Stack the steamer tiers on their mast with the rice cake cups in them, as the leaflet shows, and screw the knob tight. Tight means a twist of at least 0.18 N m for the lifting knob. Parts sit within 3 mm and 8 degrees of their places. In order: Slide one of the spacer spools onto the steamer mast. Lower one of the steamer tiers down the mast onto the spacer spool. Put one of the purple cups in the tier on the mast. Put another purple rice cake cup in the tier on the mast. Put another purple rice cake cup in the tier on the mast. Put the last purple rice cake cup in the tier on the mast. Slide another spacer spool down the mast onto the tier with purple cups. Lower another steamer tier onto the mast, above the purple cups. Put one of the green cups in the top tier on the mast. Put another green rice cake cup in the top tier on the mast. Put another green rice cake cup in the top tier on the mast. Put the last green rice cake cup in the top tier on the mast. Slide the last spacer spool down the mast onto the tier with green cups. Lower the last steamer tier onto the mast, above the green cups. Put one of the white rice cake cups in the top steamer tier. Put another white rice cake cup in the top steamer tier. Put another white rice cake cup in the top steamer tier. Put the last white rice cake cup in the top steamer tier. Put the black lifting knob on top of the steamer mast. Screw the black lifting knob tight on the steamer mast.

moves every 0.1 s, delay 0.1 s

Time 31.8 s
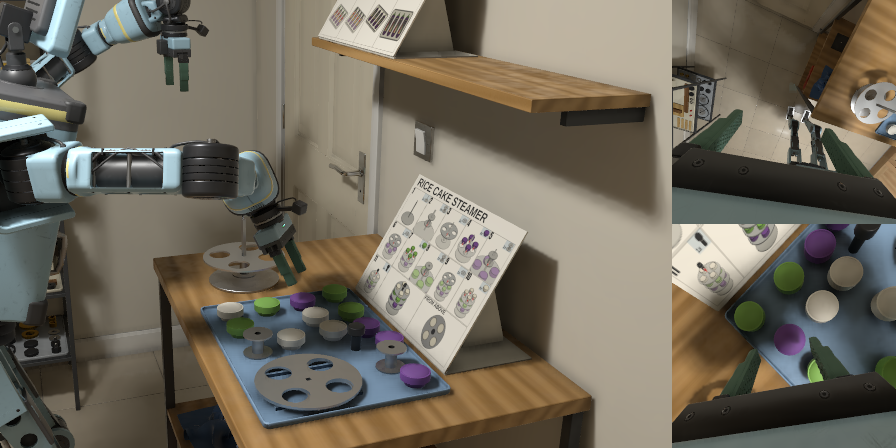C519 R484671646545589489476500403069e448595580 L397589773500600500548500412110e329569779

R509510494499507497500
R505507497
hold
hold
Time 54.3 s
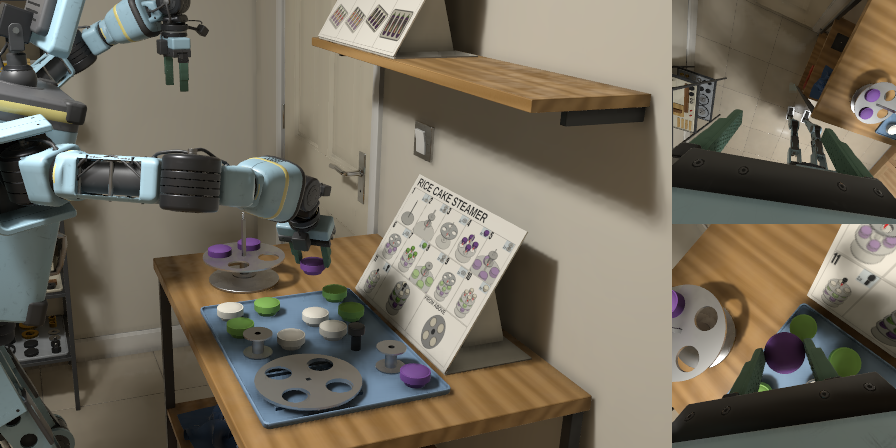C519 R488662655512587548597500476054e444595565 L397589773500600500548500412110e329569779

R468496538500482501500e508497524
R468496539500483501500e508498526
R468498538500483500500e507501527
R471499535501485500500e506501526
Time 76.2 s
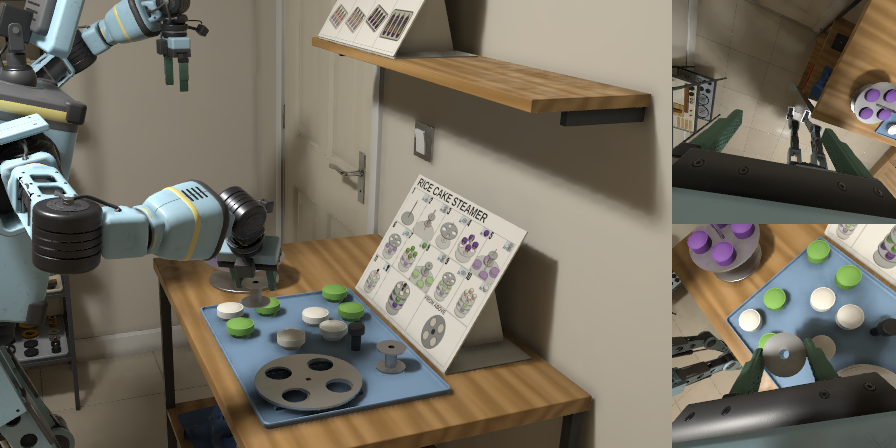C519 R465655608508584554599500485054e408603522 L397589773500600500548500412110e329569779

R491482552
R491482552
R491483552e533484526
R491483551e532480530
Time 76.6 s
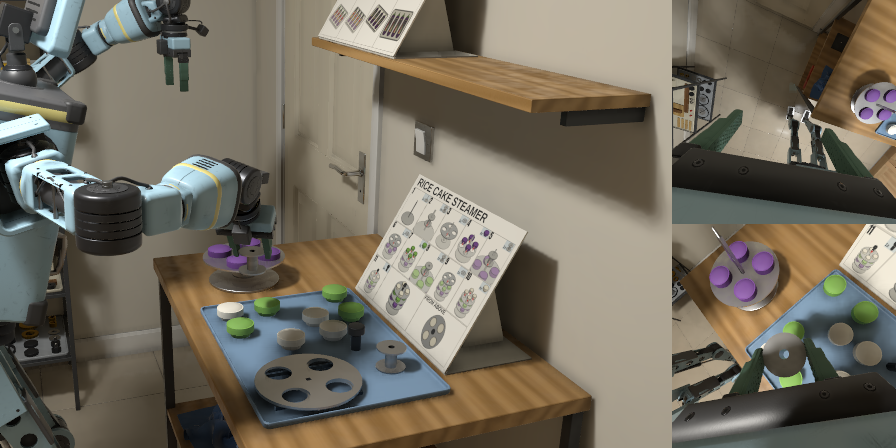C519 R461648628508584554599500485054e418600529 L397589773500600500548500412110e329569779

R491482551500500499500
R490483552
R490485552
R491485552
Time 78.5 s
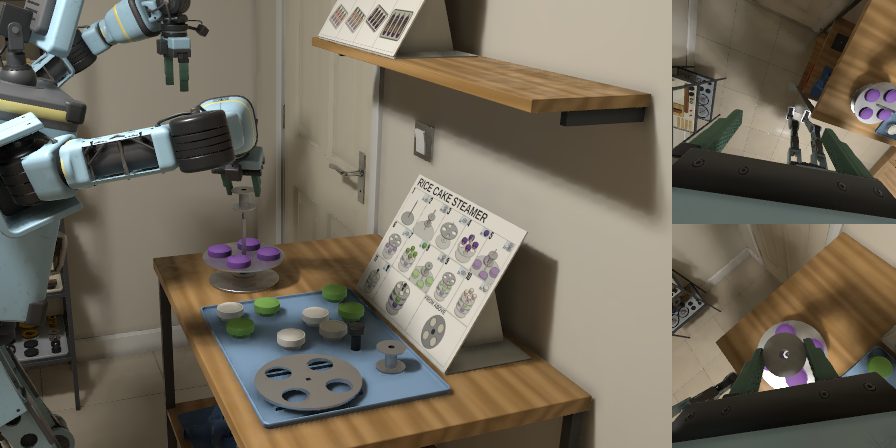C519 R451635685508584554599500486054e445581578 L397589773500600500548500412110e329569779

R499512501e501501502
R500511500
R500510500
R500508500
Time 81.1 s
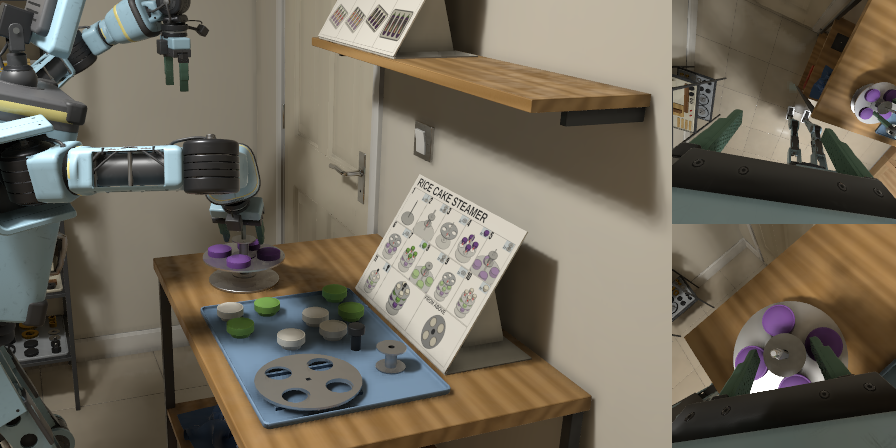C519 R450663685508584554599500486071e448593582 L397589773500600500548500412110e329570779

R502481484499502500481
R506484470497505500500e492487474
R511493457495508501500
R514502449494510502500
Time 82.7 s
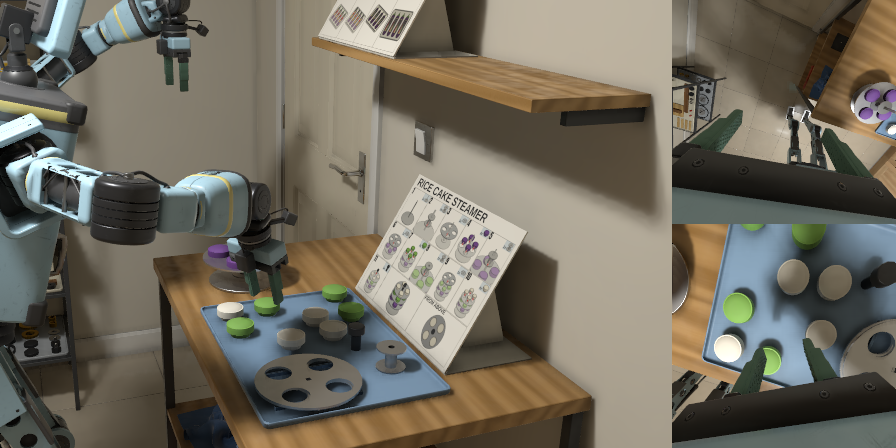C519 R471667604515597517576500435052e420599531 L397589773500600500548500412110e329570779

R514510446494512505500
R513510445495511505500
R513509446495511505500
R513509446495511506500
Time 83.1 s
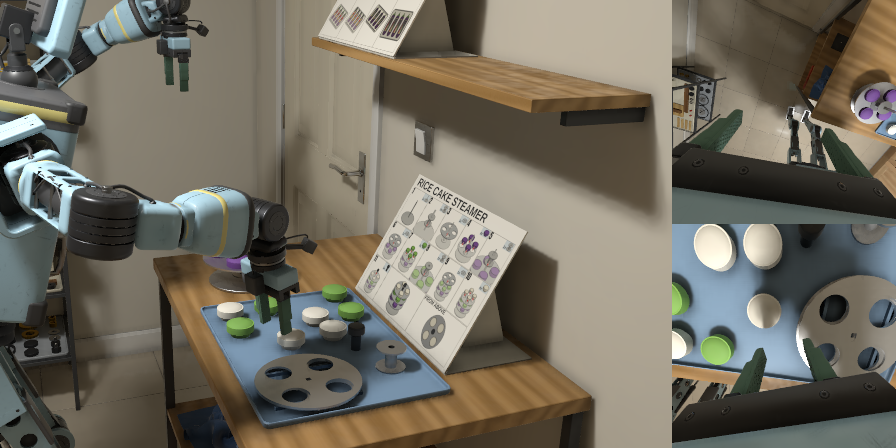C519 R477671580509599508564500423052e414602527 L397589773500600500548500412110e329570779

R513509449496510505500
R511510453497509505500
R509510463497507504500
R506511477498505502500
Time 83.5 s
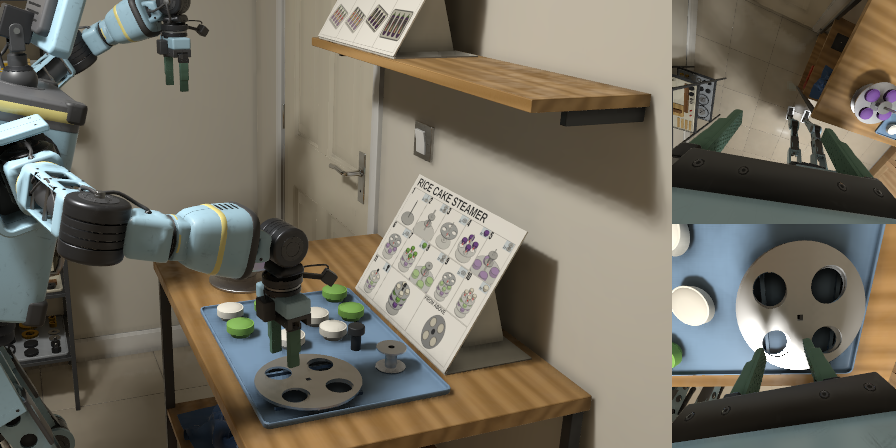C519 R483676559501600502552501415052e414603526 L397589773500600500548500412110e329570779

R504509488
R501505496499501500500
R500501500499500500500
hold
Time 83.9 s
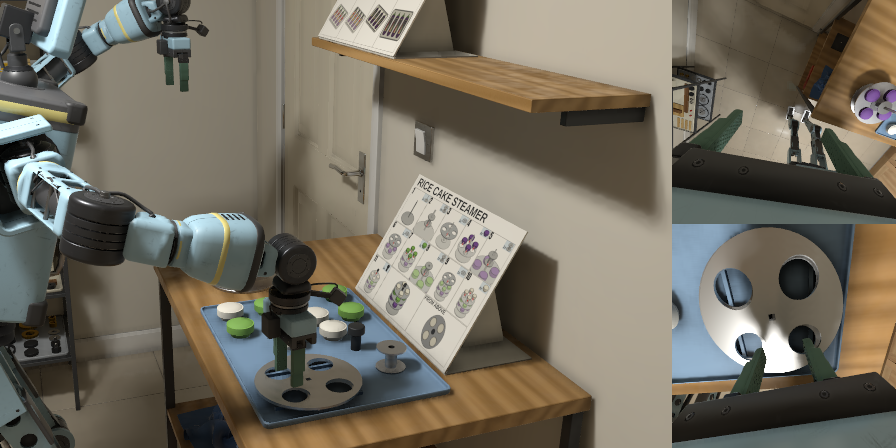C519 R484679554500600500549500413052e414603527 L397589773500600500548500412110e329570779

hold
hold
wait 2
R499504502500503500500
R499508504500505500500
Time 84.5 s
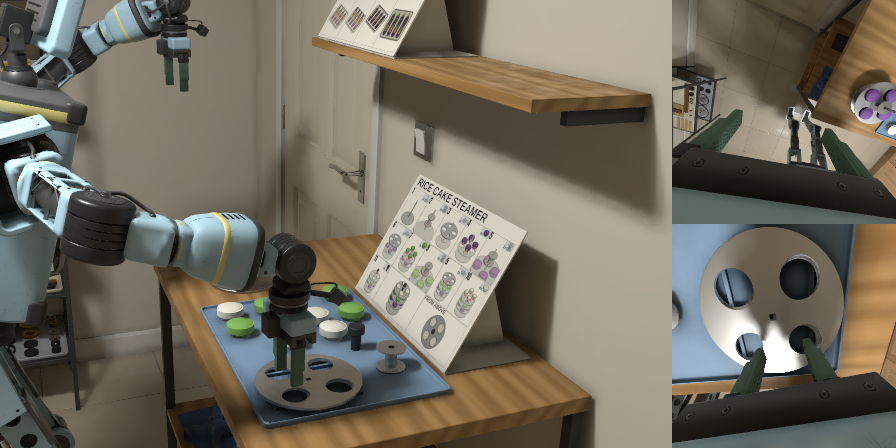C519 R484679554500600500549500413052e415603527 L397589773500600500548500412110e329570779

R499509505500505500500
R498508504500505500500
R499508503
R500507501
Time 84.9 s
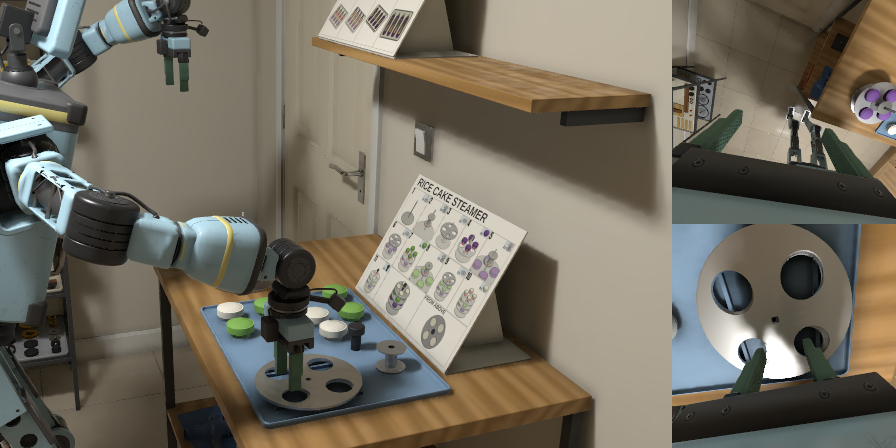C519 R483682556500600500543500410052e415603527 L397589773500600500548500412110e329570779

R500504500
hold
hold
R500500500500500500478
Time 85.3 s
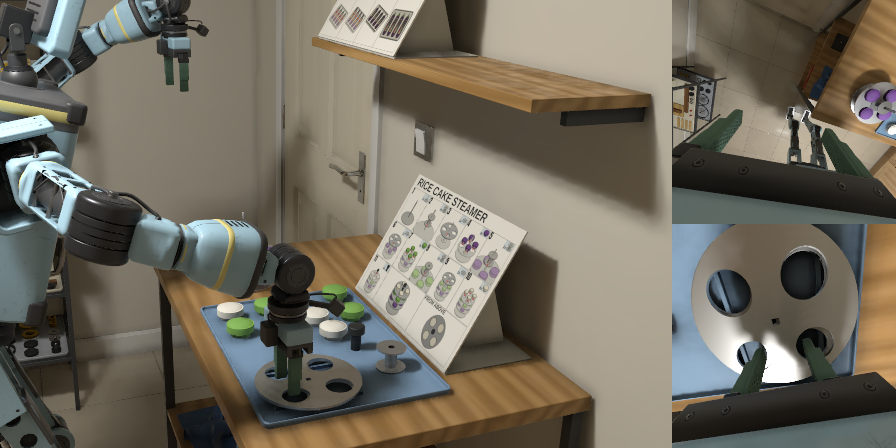C519 R483684556500600500542500409052e416603528 L397589773500600500548500412110e329570779

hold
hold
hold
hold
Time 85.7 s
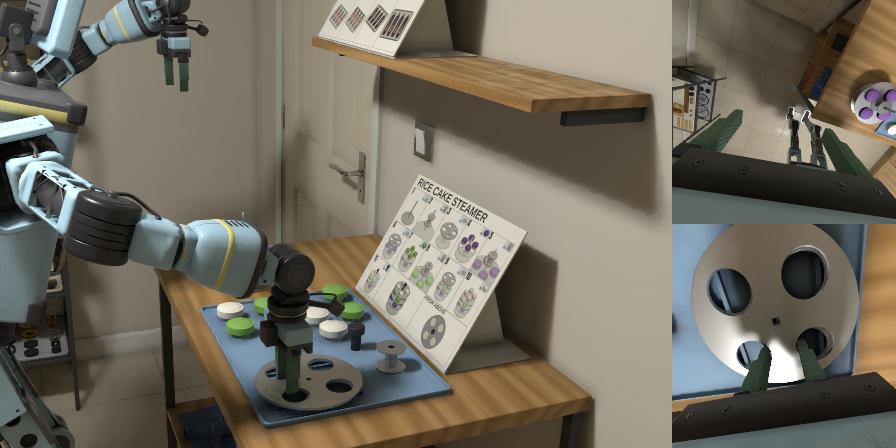C519 R483684556500600500542500409037e416603528 L397589773500600500548500412110e329570779

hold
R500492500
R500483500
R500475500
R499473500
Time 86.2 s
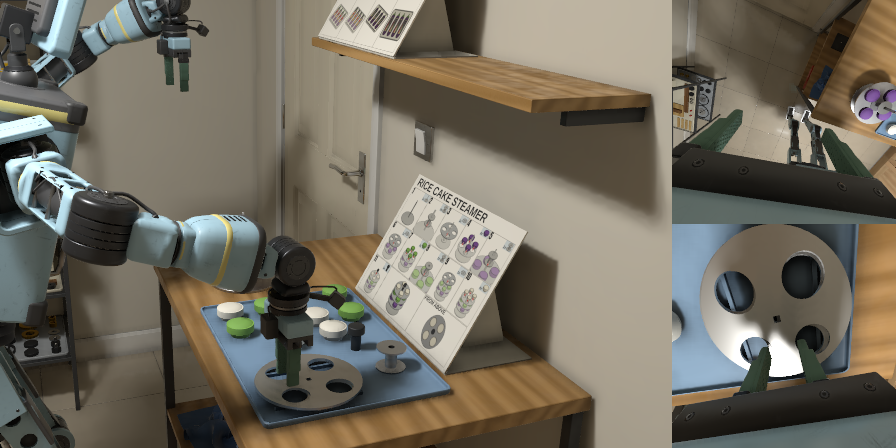C519 R483679556500600500542500409037e415603527 L397589773500600500548500412110e329570779

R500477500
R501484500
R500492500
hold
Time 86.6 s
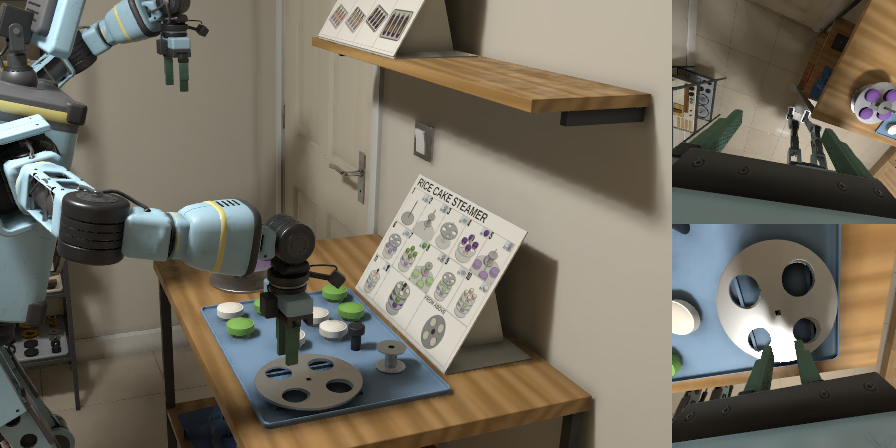C519 R483670556500600500542500409030e413602526 L397589773500600500548500412110e329570779

hold
hold
R500500500500500500522
hold
hold
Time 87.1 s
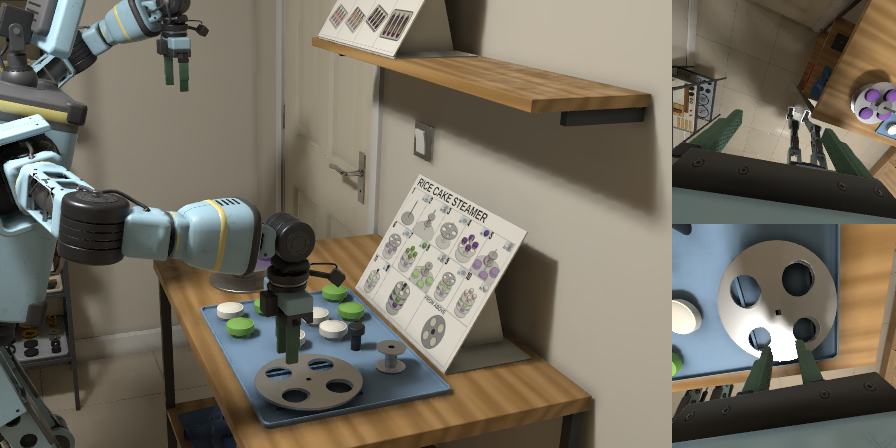C519 R483670556500600500542500409039e413602526 L397589773500600500548500412110e329570779

hold
hold
hold
R500508500
R500516500501501501500
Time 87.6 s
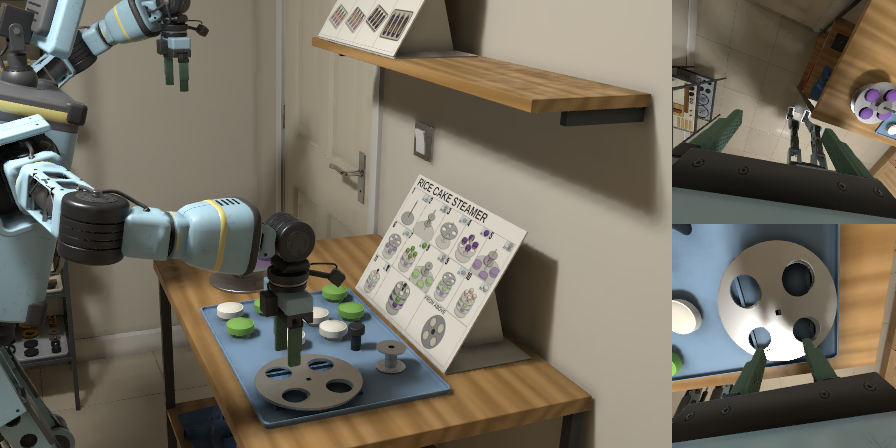C519 R483671556500600500542500409052e413602526 L397589773500600500548500412110e329570779

R500520500
R500520500
R500519500
R500517500
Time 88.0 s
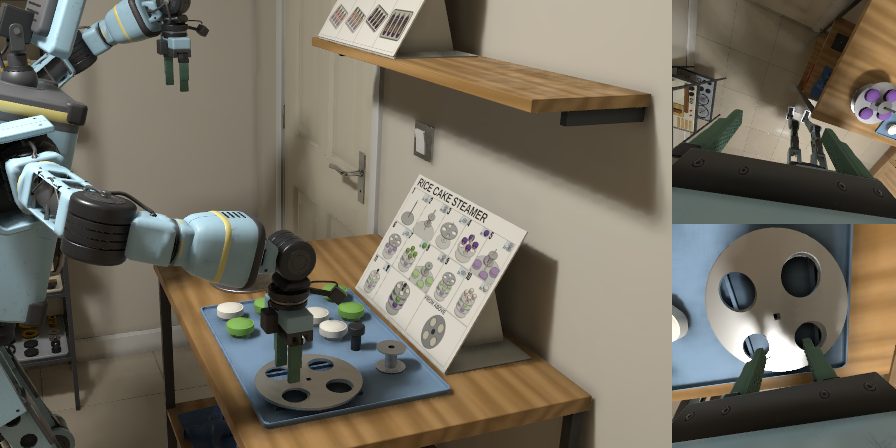C519 R483680556499600501541501409052e415603527 L397589773500600500548500412110e329570779

R500512500
R500508500
R500504500
hold
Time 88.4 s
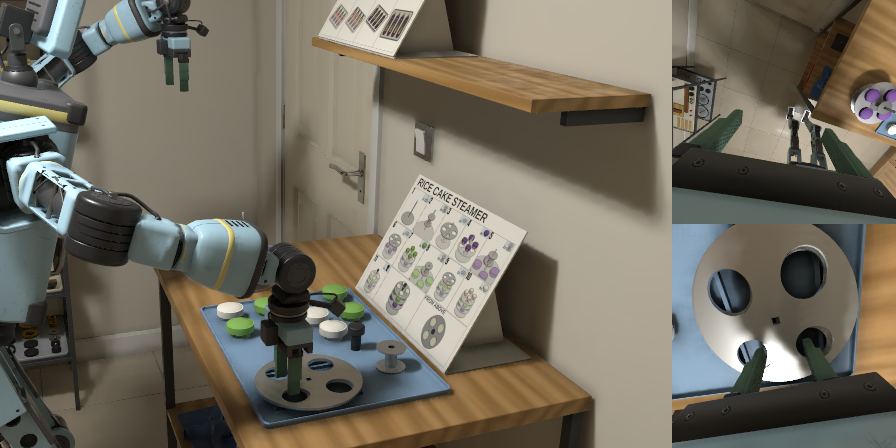C519 R483684556499600501541501409052e416603528 L397589773500600500548500412110e329570779

hold
R500500500500500500478
hold
hold
hold
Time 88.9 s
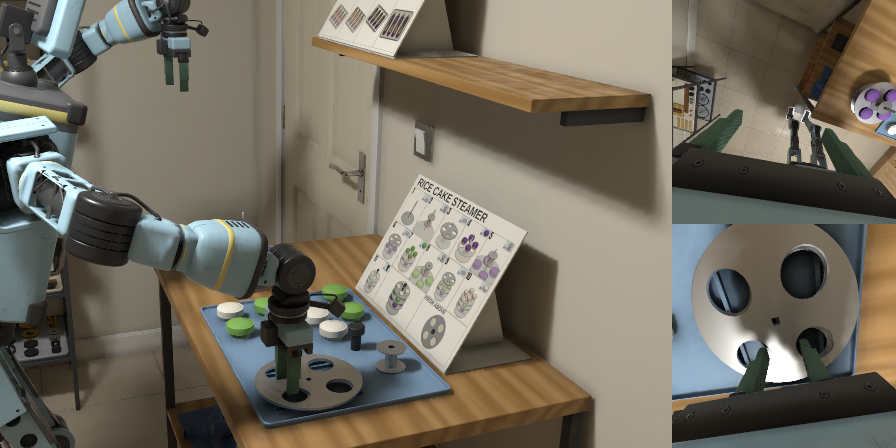C519 R483684556499600501541501409037e416603528 L397589773500600500548500412110e329570779

hold
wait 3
R500492500
R500484500
R500475501
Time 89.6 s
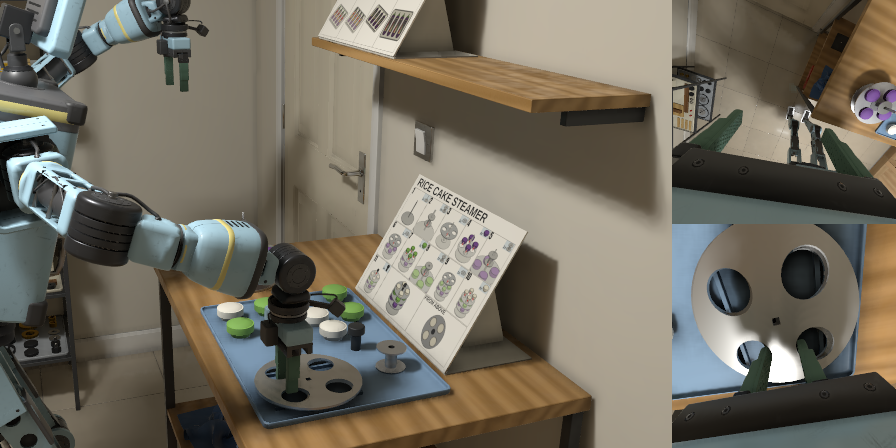C519 R483683556499600500541501409037e416603528 L397590773500600500548500412110e329570779

R500472500
R500475500
R500483500
R500491500
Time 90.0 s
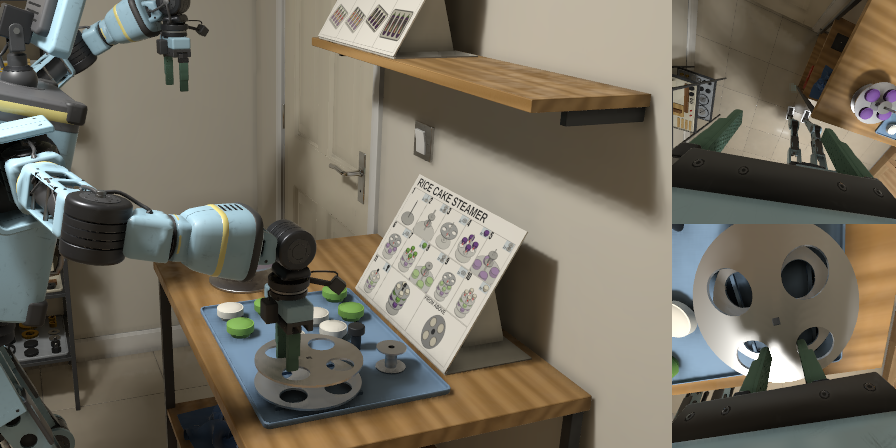C519 R483672556499600501541501409037e413602526 L397589773500600500548500412110e329570779

hold
hold
hold
R498493506
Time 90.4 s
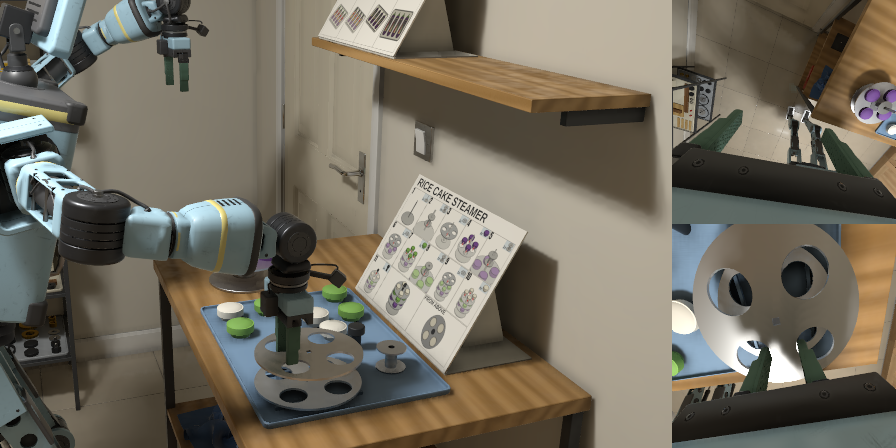C519 R483670556499600500541501409037e413602526 L397589773500600500548500412110e329570779

R496487514500499499500
R492484527500498499500
R487485537500497500500
R485485545500497500500
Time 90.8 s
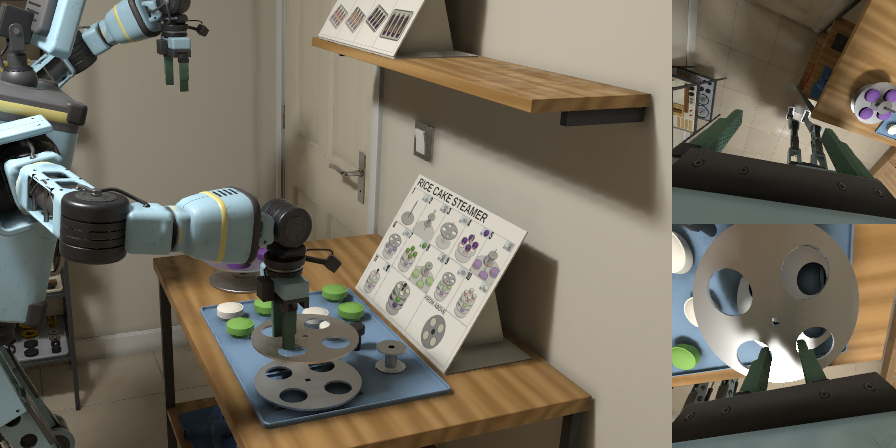C519 R480665565500600500543500410037e413602526 L397589773500600500548500412110e329570779

R484486548500497500500
R484486550500497500500
R484486550500497500500
R484485550501497500500e519490516
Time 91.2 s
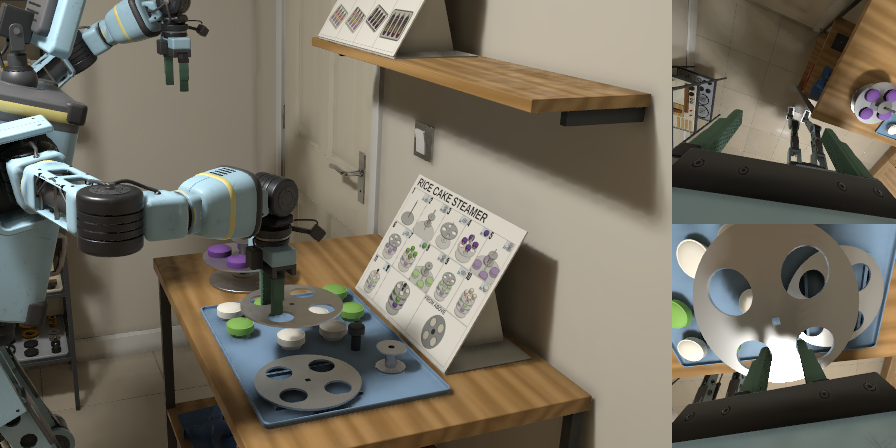C519 R473659585500600500547500412037e418600530 L397589773500600500548500412110e329570779

R483485549501497500500
R484484549500497500500
R484484549500497500500
R484484549500497500500
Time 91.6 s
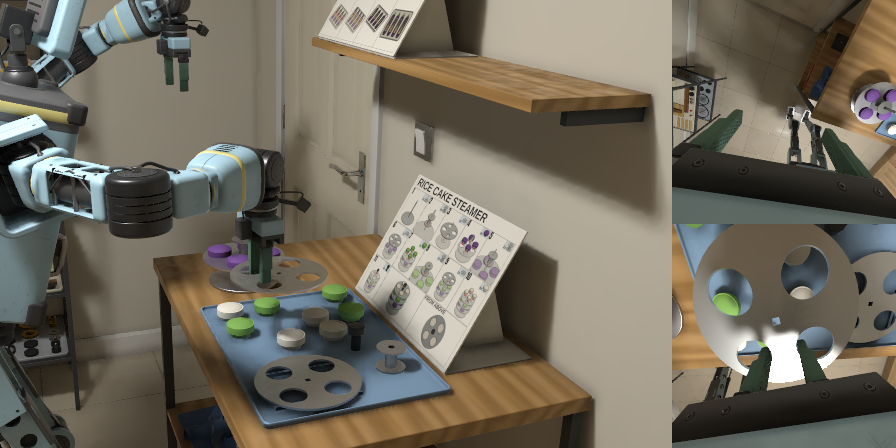C519 R465652610500600500551500414037e430595541 L397589773500600500548500412110e329570779

R484484549501496499500
R484484549501496499500e521485535
R484484550500497500500e520483537
R484485550500497500500e519484542
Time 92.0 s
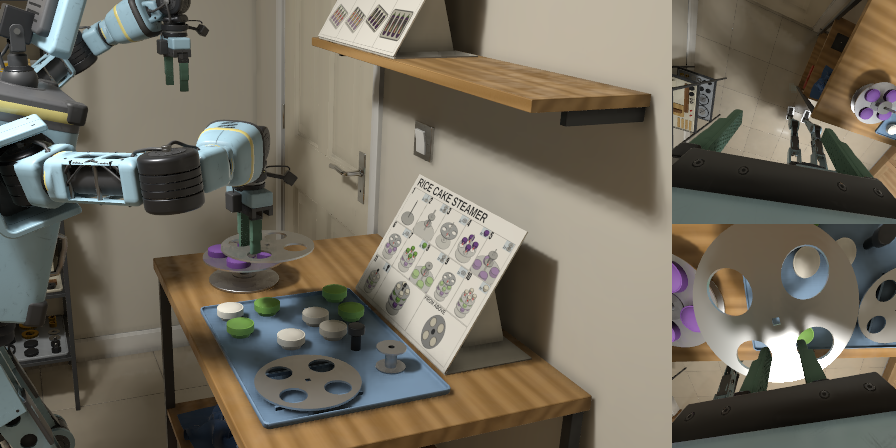C519 R459646628500600500555500417037e437591552 L397589773500600500548500412110e329570779

R484487550500497500500e517488543
R484488550501497499500e514488544
R484490550501497499500e511488545
R483492551501497500500
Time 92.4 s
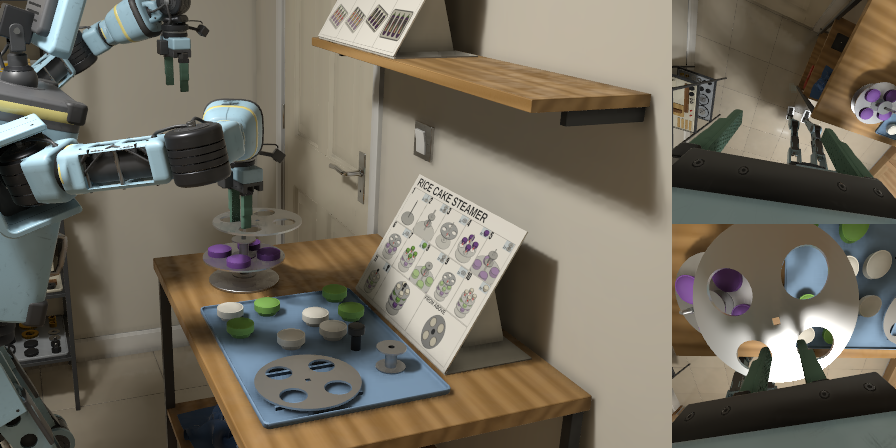C519 R452641650501600500559500419037e444585571 L397590773500600500548500412110e329570779

R484495551500497500500
R485500546500497499500
R487503539501497499500
R491506527
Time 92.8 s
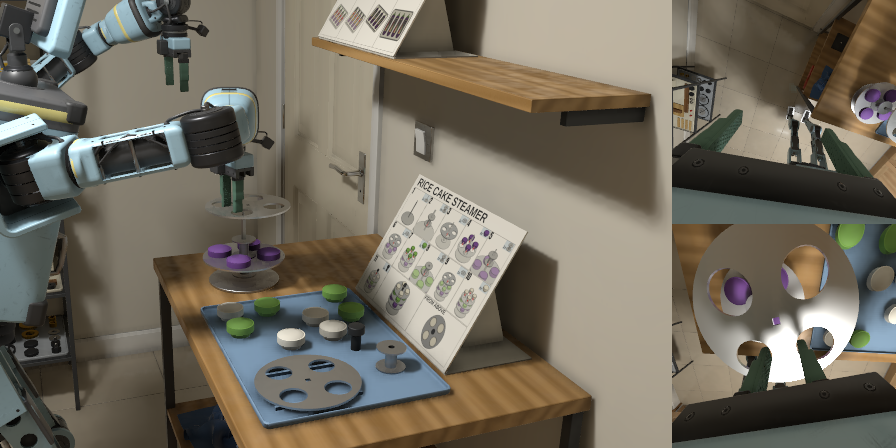C519 R445640671501600500562499422037e447582592 L397590773500600500548500412110e329570779

R495508516
R498506507
R500502502500499500500
hold
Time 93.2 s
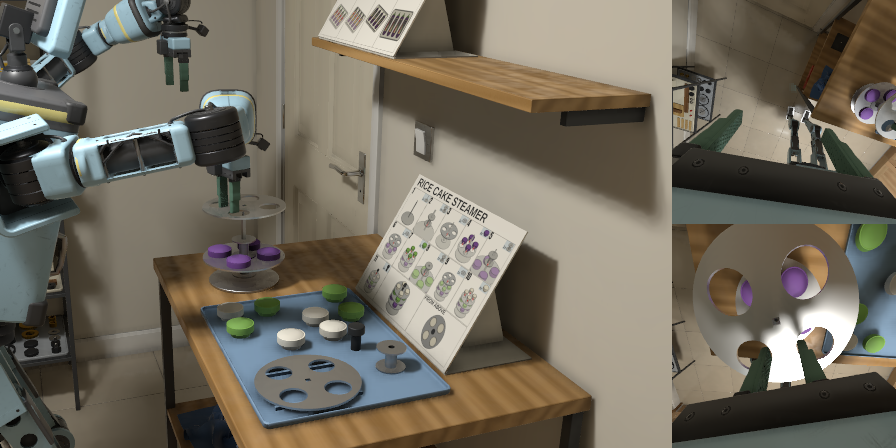C519 R443643677501600500563500422037e448583600 L397589773500600500548500412110e329570779

hold
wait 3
R499504500
R498508499
R498510499
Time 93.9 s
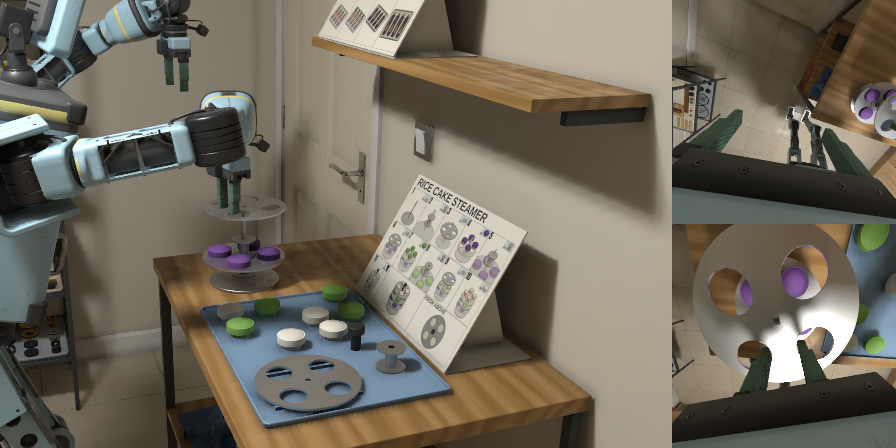C519 R443644677500600500564500423037e448584600 L397589773500600500548500412110e329569779

R500509500
R500509500
R500508500e500501501
R500505500e500499500
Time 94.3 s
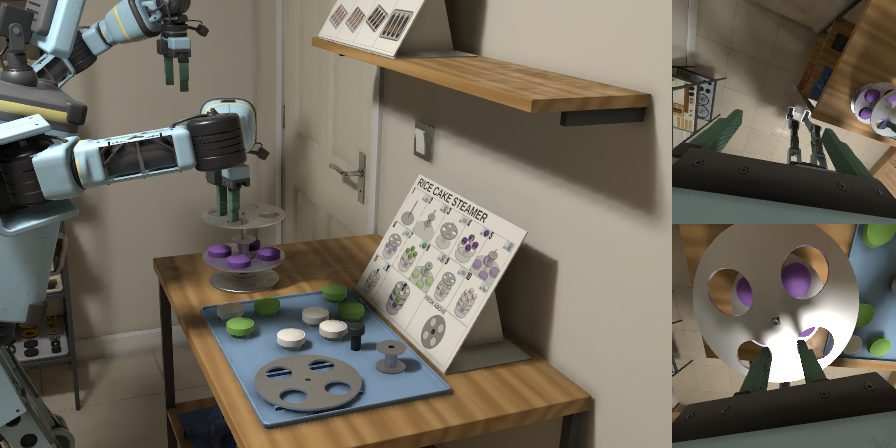C519 R442648677500600500564500423037e448586600 L397589773500600500548500412110e329570779

hold
hold
hold
R500507500
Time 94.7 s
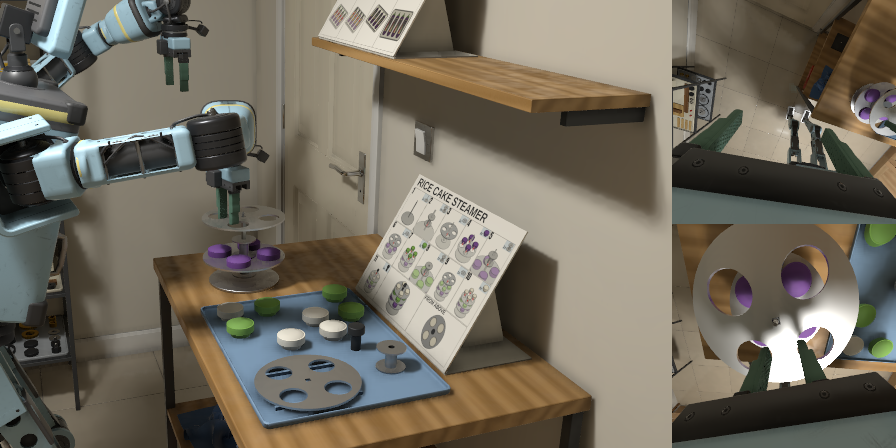C519 R442649677500600500564500423037e448586600 L397589773500600500548500412110e329570779

R500516500
R500521500500501500500
R500520501
R500516501
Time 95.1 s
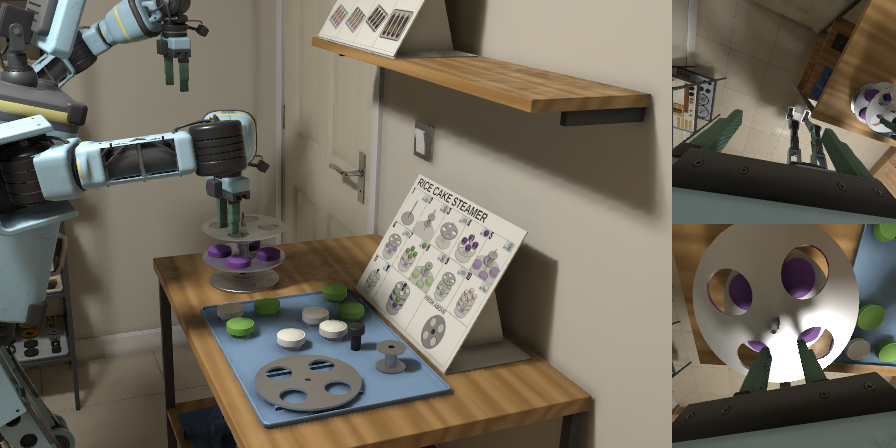C519 R442657677500600500563500422037e449590601 L397590773500600500548500412110e329570779

R500511500
R500505500
hold
hold
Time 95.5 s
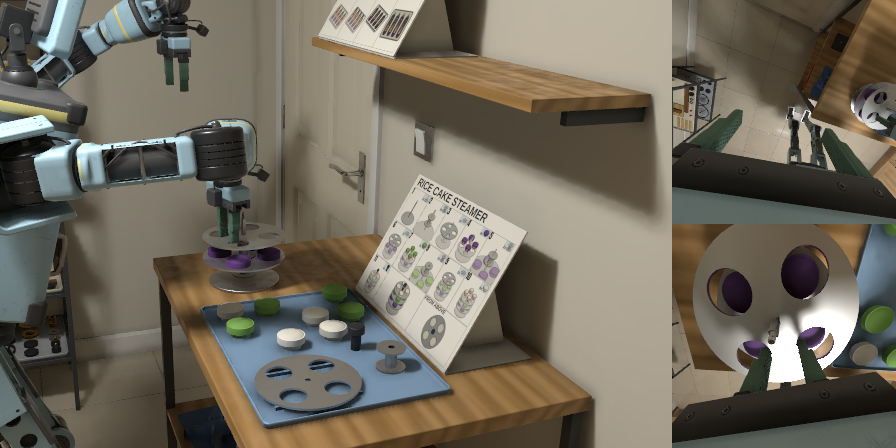C519 R442661677500600500563500422037e449592601 L397589773500600500548500412110e329570779

hold
R500500500500500500515
hold
hold
hold
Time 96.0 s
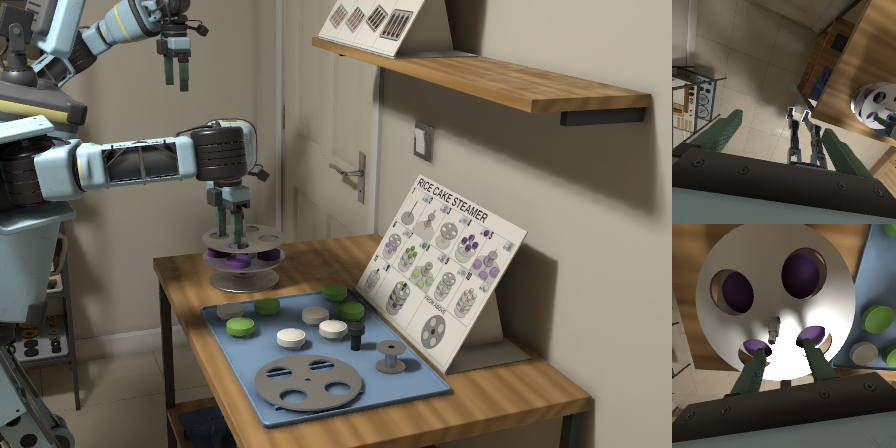C519 R442660677500600500563500422052e449592601 L397589773500600500548500412110e329570779

R500496500
R500487499
R504484490502497498517
R511489476504493495500
R516495465506490493500
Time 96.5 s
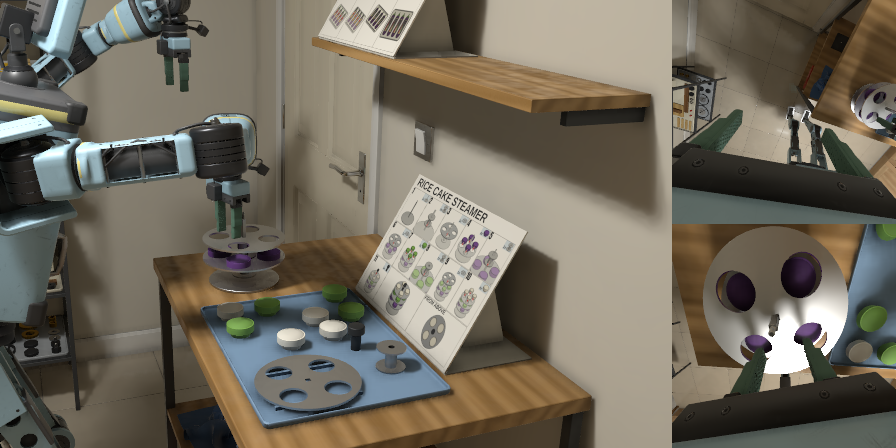C519 R444656674503600502566500424061e449589594 L397590773500600500548500412110e329570779

R519497460508488493500e495500444
R519498459508487493500e490501440
R518501461509487493500
R519507466509487493500
